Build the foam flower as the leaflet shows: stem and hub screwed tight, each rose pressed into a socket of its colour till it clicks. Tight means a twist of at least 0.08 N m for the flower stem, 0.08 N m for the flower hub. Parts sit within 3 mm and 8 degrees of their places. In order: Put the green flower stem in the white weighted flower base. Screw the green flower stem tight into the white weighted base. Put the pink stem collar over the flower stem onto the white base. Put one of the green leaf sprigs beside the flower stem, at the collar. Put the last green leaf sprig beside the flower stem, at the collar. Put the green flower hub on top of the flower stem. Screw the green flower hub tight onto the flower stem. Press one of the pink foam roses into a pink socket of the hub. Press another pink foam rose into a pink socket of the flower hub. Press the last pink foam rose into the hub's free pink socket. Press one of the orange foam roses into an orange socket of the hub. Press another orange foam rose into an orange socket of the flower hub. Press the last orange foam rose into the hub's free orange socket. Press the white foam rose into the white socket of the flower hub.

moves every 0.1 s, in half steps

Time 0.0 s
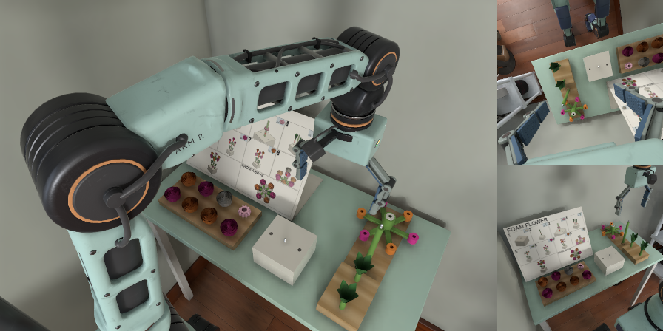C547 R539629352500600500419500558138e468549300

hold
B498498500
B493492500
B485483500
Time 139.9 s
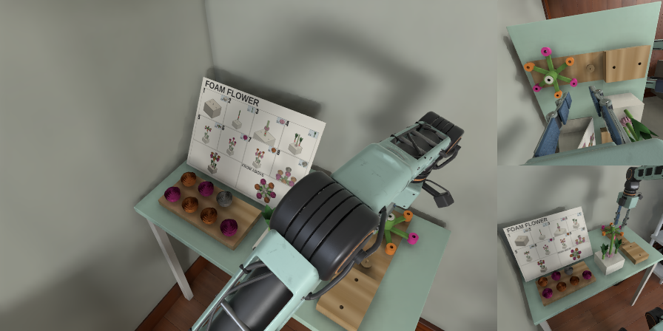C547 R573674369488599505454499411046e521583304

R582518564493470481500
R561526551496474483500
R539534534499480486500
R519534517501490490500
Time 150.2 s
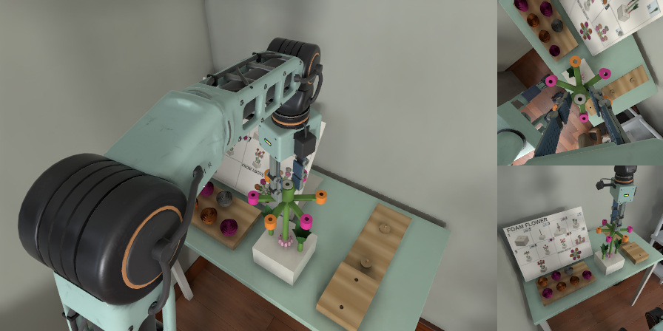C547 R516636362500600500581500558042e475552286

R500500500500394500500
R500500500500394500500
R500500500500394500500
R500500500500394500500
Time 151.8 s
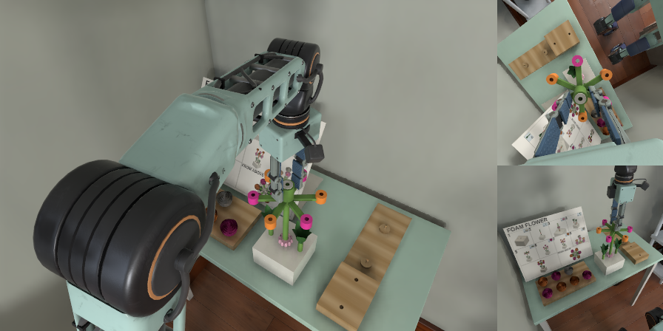C547 R517636363500600500428500430042e479552284

R500500500500394500500
R500500500500394500500
R500500500500394500500
R500500500500408500500
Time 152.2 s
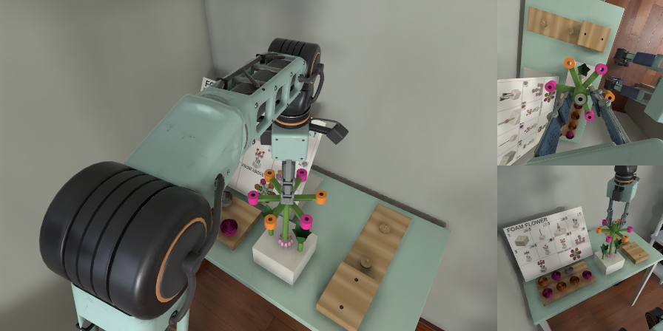C547 R517636363500600500500500400042e480553283

R500500500500424500500
R500500500500456500500
hold
hold
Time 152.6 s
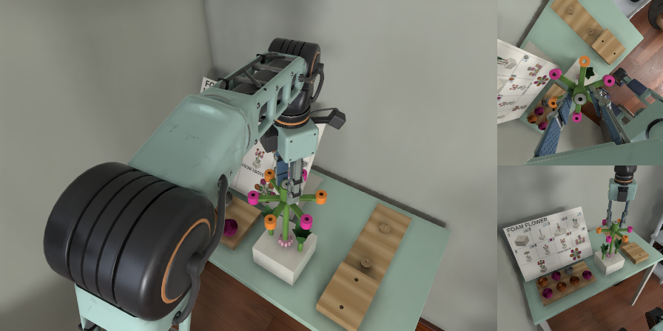C547 R516636363500600500535500406042e481553283

R500500500500500500484
hold
hold
hold
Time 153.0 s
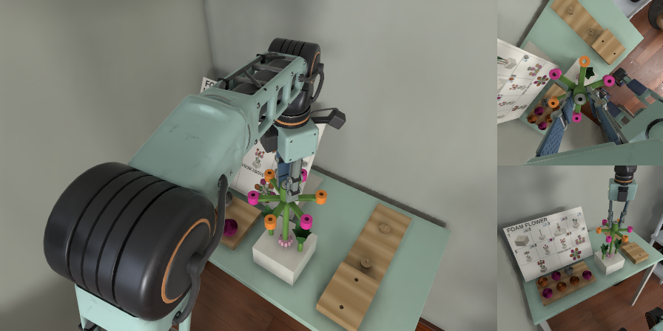C547 R516636363500600500535500406029e481553283

hold
hold
R500500500500506500500
R500500500500532500500
R500500500500560500500
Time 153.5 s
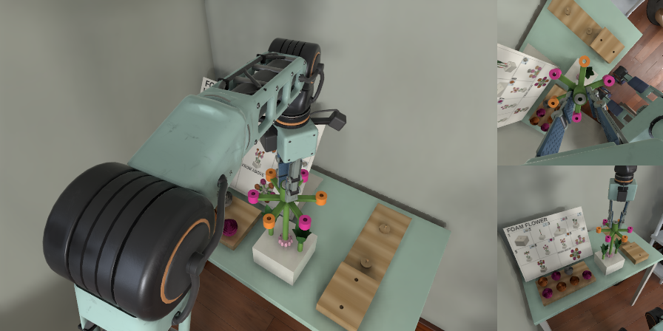C547 R516636363500600500526500403029e481553283

R500500500500584500500
R500500500500600500500
R500500500500604500500
R500500500499604499500
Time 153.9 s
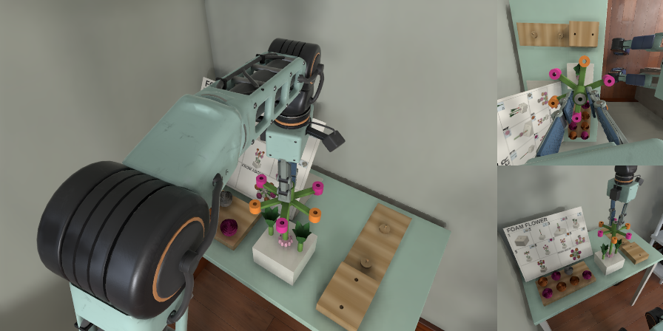C547 R517636363500600500457500410029e479552284

R500500500500606500500
R500500500500606500500
R500500500500606500500
R500500500500604500500
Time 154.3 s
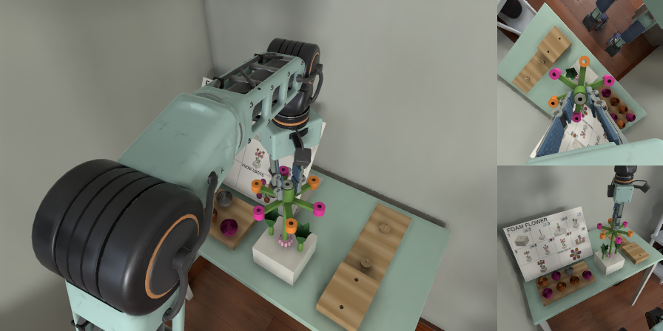C547 R517636362500600500405500468029e478552284

R500500500500604500500
R501500501500606500500
R501500501500606500500
R500500500500606500500
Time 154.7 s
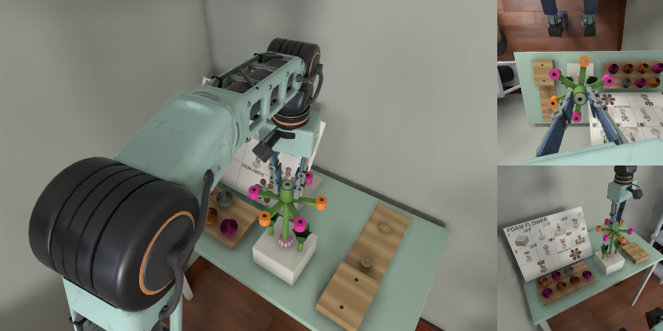C547 R517636362500600500411500545029e478552285

R500500500500604500500
R500500500500606500500
R500500500500606500500
R500500500500604500500
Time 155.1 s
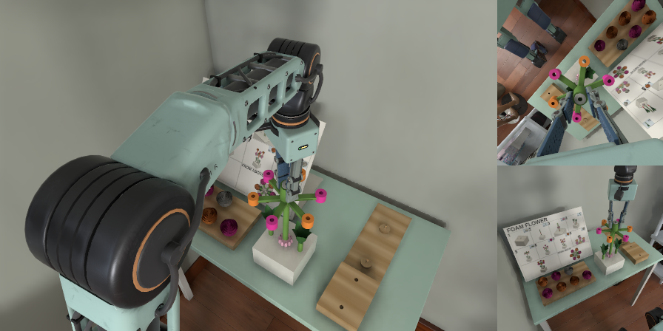C547 R517636362500600500470500596029e477552285

R501500501500604500500
R501500501500606500500
R500500500500606500500
R500500500501604499500
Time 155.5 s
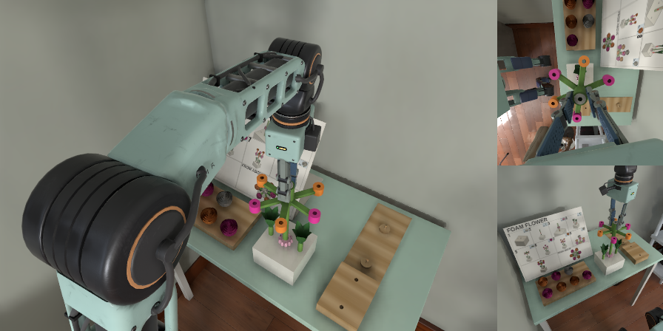C547 R516636362499600500546500589029e476552286

R500500500500606500500
R501500501500604500500
R500500500500606500500
R500500500500604500500
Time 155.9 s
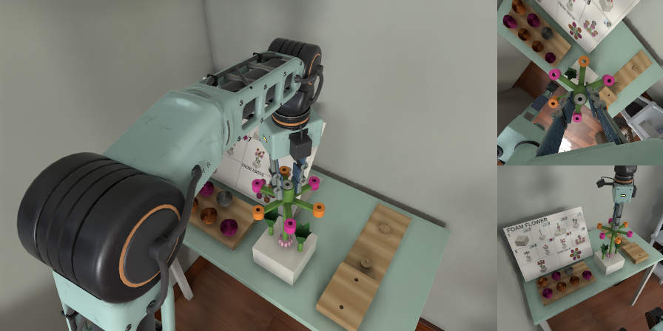C547 R516636362500600500596500528029e475552286

R500500500500592500500
R500500500500576500514
R500500500500546500513
hold
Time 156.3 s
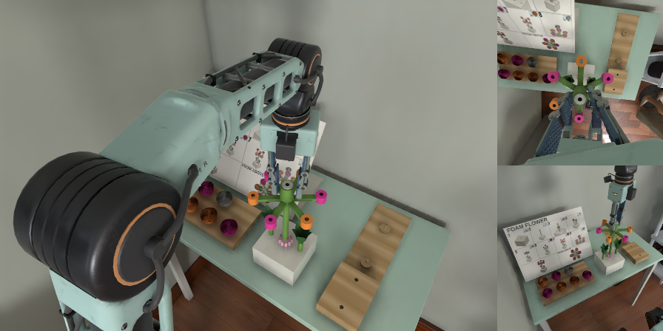C547 R516636362500600500597500476037e474552287

R500500500500502500500
hold
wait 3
R500500500500468500500
R500500500500436500500
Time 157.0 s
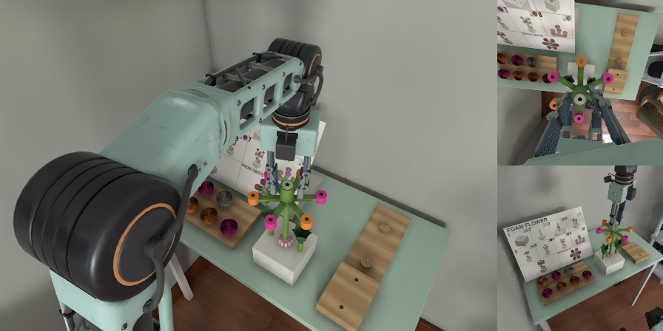C547 R516636362500600500598500482042e474552286

R500500500500414500500
R500500500500400500500
R500500500500396500500
R500500500500394500500
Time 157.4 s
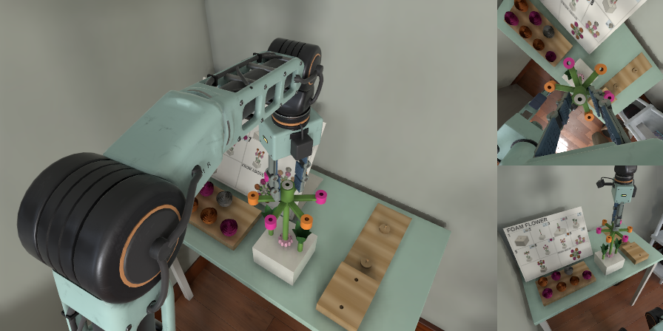C547 R516636362500600500586500550042e475552286

R500500500500394500500
R500500500500394500500
R500500500500394500500
R500500500500394500500
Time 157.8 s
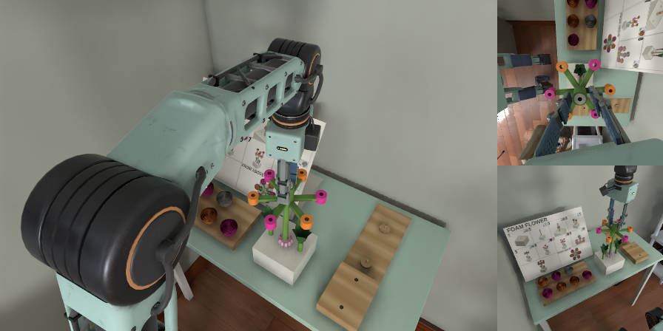C547 R516636362500600500524500597042e476552286

R500500500500394500500
R500500500500394500500
R500500500500394500500
R500500500500396500500
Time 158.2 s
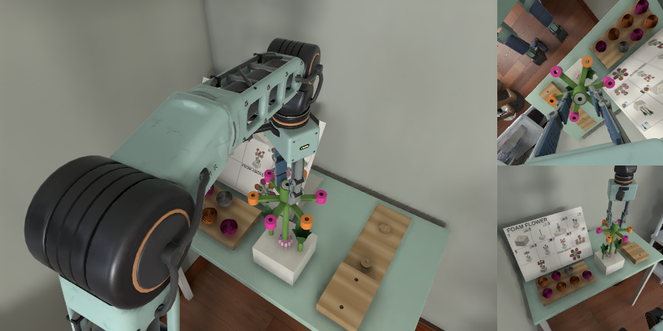C547 R517636362500600500447500585042e477552285

R500500500500394500500
R500500500500394500500
R500500500500394500500
R501500501500396500500
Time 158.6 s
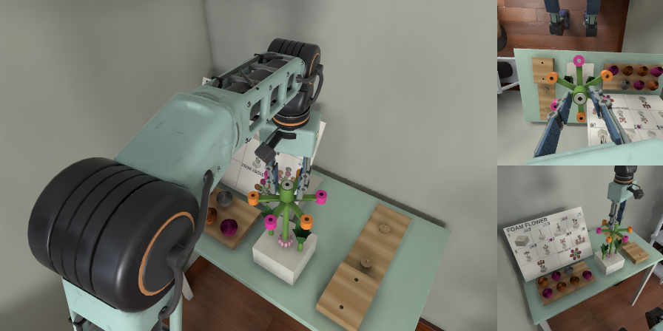C547 R517636362500600500405500531042e478552284

R500500500500394500500
R500500500500394500500
R500500500500394500500
R500500500500396500500
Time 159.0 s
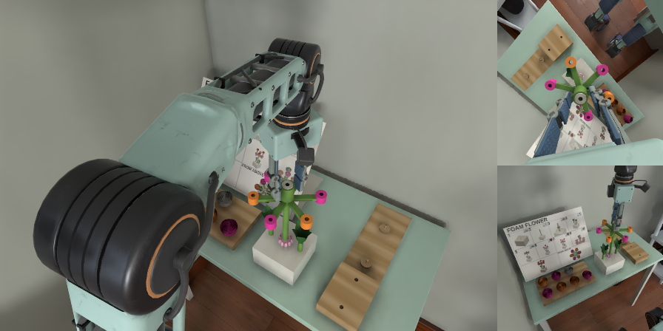C547 R517636363500600500411500454042e479552284

R501500499500394500500
R500500500500394500500
R500500500500394500500
R500500500501394499500
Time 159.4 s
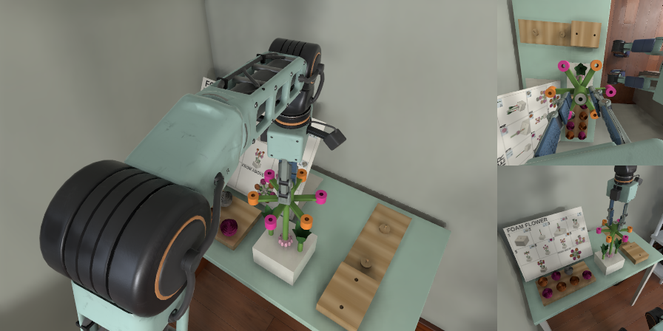C547 R517636363500600500480500402042e480553284

R500500500501406499500
R500500500500424500500
R500502500500458500500
R500500500500484500500
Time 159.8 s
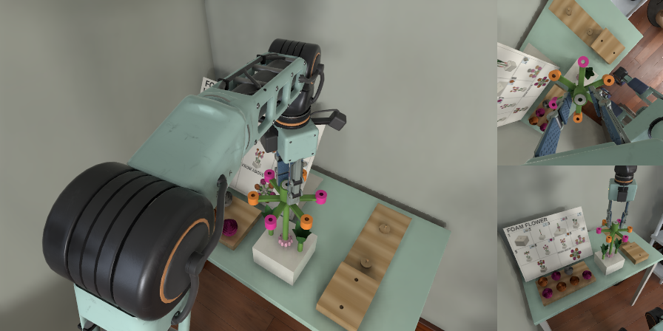C547 R517636363500600500533500405042e481553283

hold
R500500500500502500484
hold
R500500500500500500500
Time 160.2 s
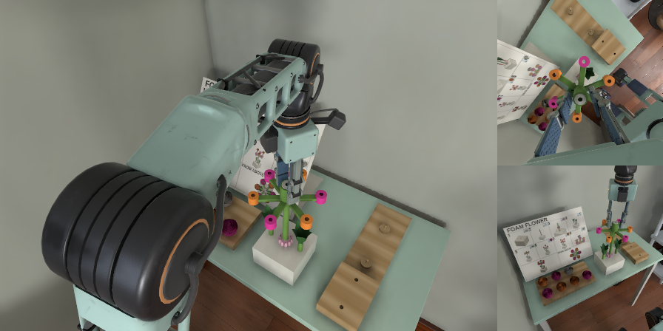C547 R516636363500600500535500406037e480553283

R500500500
hold
hold
R500500500500506500500
R500500500500532500500
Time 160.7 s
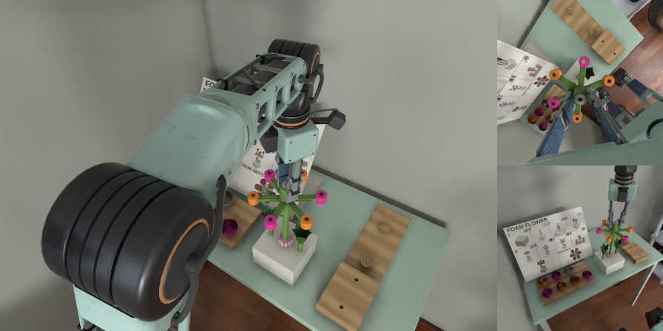C547 R516636363500600500534500406029e480553283

R500500500500560500500
R500500500500584500500
R500500500500600500500
R500500500500606500500
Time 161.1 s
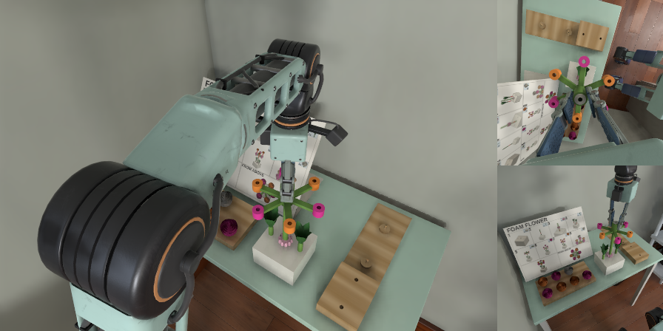C547 R517636363500600500476500403029e480552283

R500500500500604500500
R500500500500606500500
R500500500500606500500
R499500501500604500500
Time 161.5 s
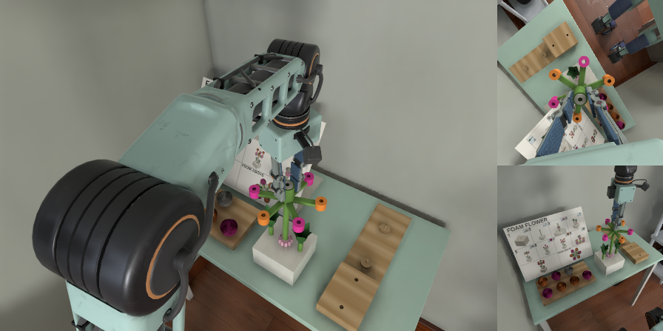C547 R517636362500600500414500450029e479552284

R501500501500604500500
R501500501500606500500
R501500501500606500500
R501500501500606500500
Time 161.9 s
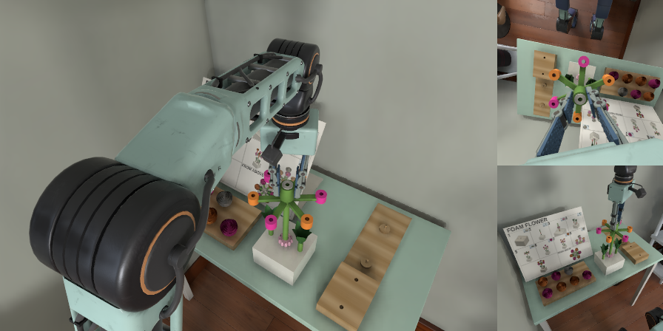C547 R517636362500600499404500526029e478552285

R501500501500604500500
R501500501501604499500
R501500501501606499500
R501500501500608500500
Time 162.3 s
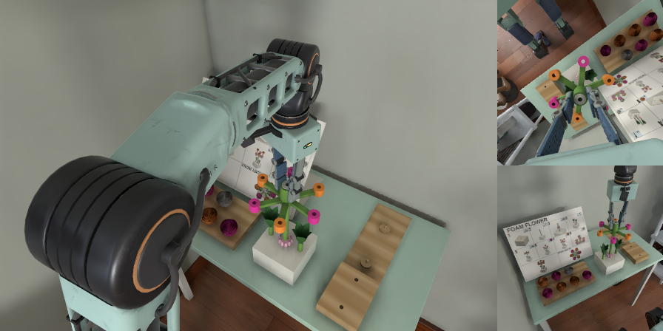C547 R517636362500600500451500587029e477552285

R501500501500606500500
R503500500501604499500
R501500499501604499500
R500500500500604500500
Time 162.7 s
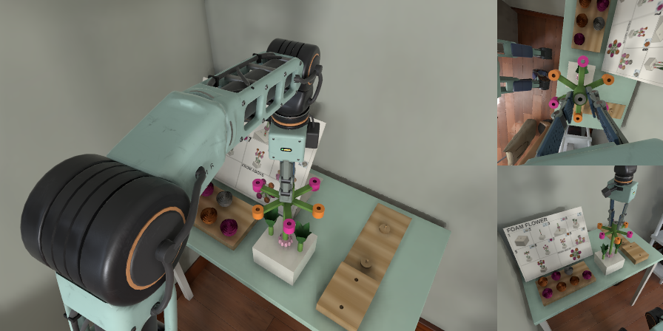C547 R516636362500600500528500596029e476552286

R501500501500606500500
R500500500500606500500
R500498500500606500500
R500498500500606500500
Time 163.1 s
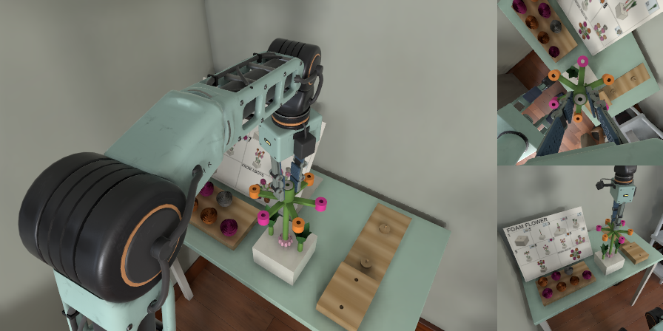C547 R516636362500600500583500556029e475552286

R500498500500604500500
R500498500500592500500
R500498500500574500513
R500498500500544500500
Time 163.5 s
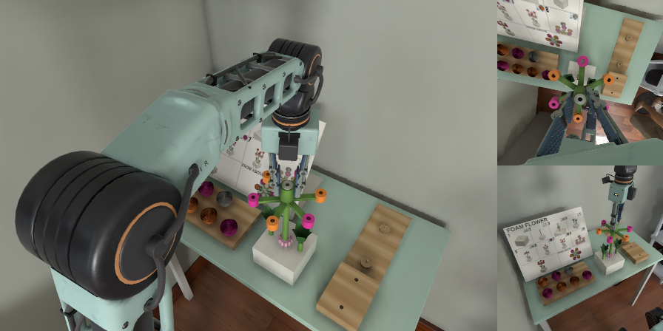C547 R516636362500600500598500480030e474552287

R500500500500518500500
hold
hold
hold
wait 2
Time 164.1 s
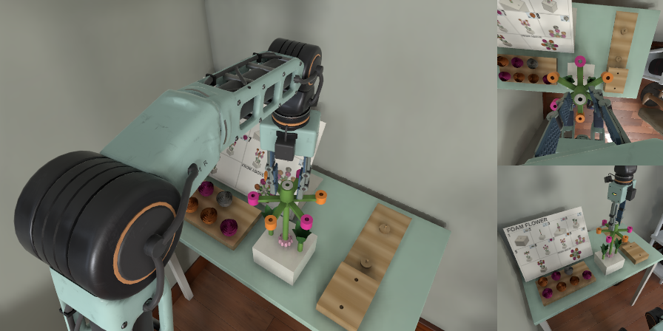C547 R516636362500600500596500472042e474553287

R500500500500468500500
R500500500500436500500
R500500500500414500500
R500500500500400500500
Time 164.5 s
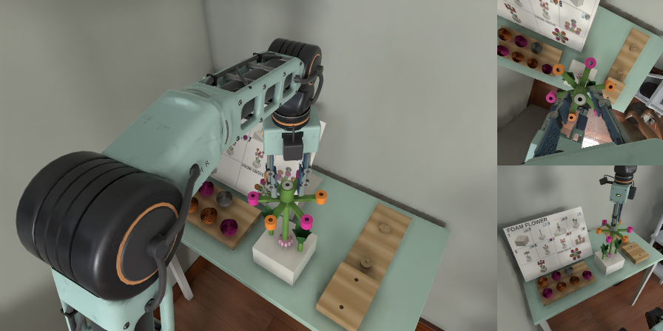C547 R516636362500600500599500513042e474553287

R500500500500396500500
R500500500500394500500
R500500500500394500500
R500500500500392500500
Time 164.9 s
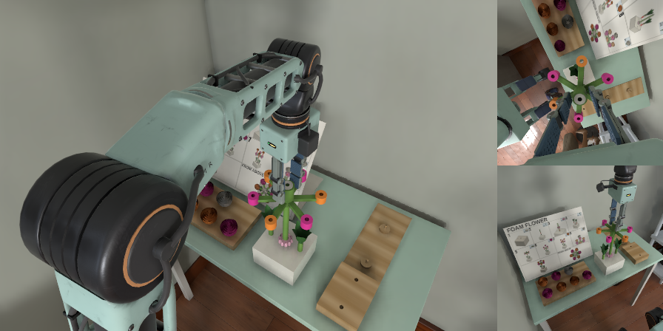C547 R516636362500600500560500580042e475552286

R501500499500394500500
R500500500500394500500
R500500500500394500500
R500500500500392500500
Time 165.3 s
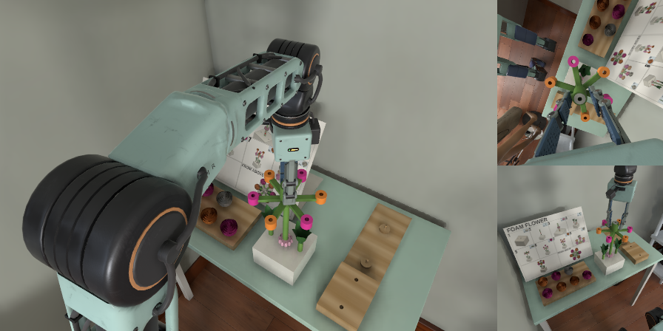C547 R517636362500600500485500599042e476552285

R500500500500394500500
R500500500500394500500
R500500500500394500500
R500500500500396500500
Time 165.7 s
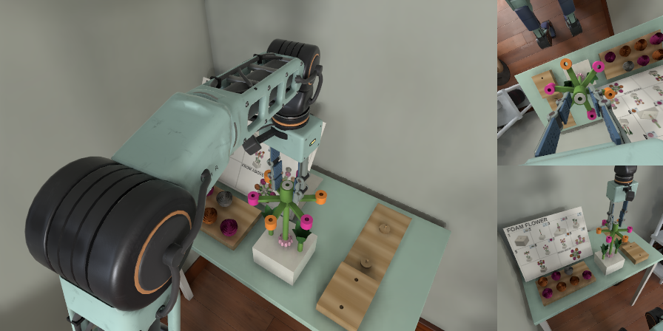C547 R517636362500600500419500558042e477552285

R500500500500394500500
R500500500500392500500
R500500500500394500500
R500500500499394499500
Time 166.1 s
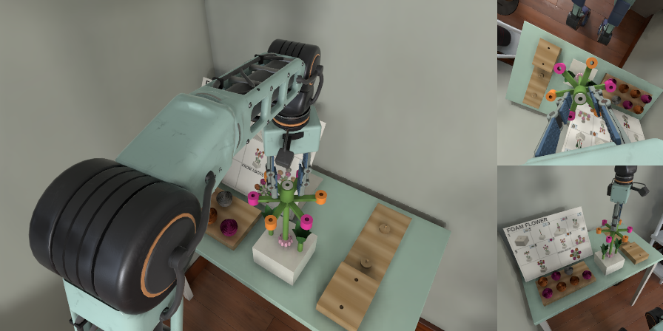C547 R517636362500600500400500492042e478552284

R500500500499394499500
R500500500500394500500
R500500500500394500500
R500500500500394500500
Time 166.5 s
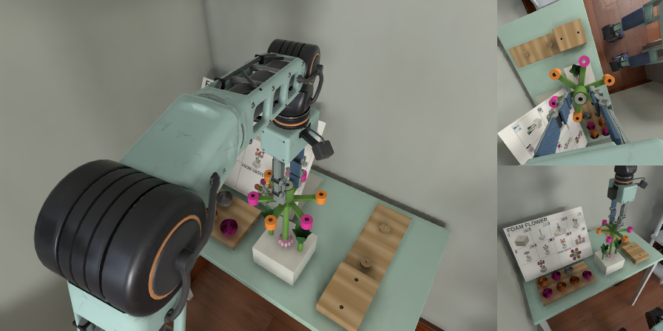C547 R517636363500600500436500423042e479552284

R500500500500394500500
R500500500500396500500
R500500500500408500500
R500500500500426500500
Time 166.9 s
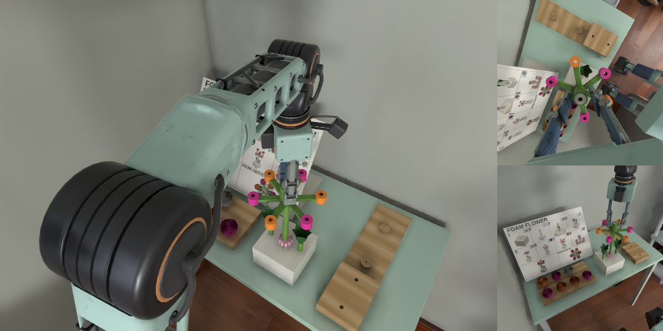C547 R517636363500600500509500400042e480553283

R500500500500456500500
hold
R500500500500498500500
R500500500500500500484
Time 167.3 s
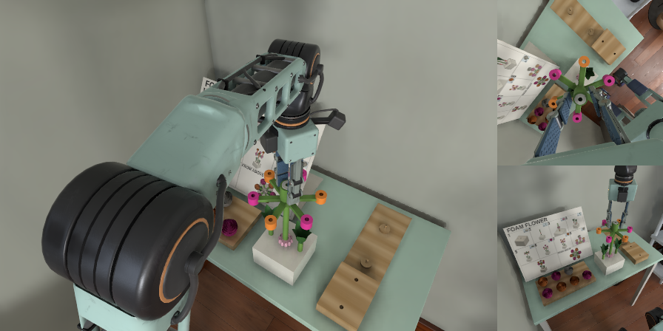C547 R516636363500600500535500406042e480553283

hold
hold
hold
R500500500500504500500
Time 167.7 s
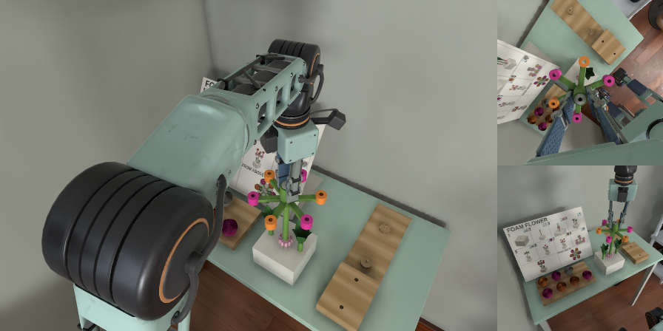C547 R516636363500600500535500406029e480553283

R500500500500530500500
R500500500500562500500
R500498500500586500500
R500498500500598500500
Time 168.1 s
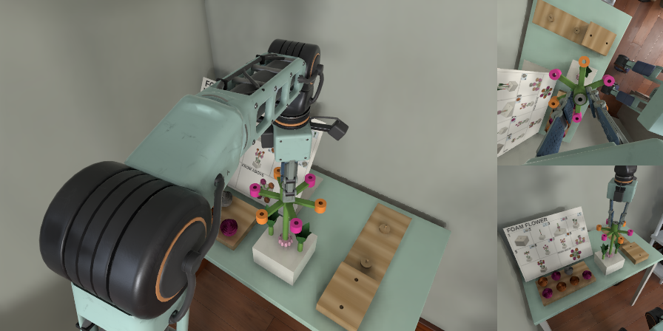C547 R517636363500600500504500400029e480553284

R500498500500604500500
R500498500500606500500
R500498500500606500500
R500498500500604500500
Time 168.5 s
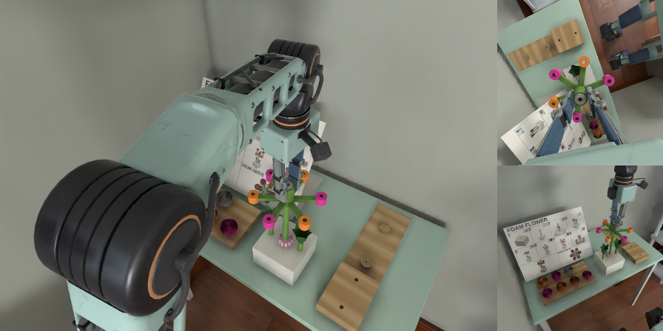C547 R517636362500600500425500434029e479552284

R499498501500604500500
R501498501500604500500
R501498501500604500500
R501498501500606500500
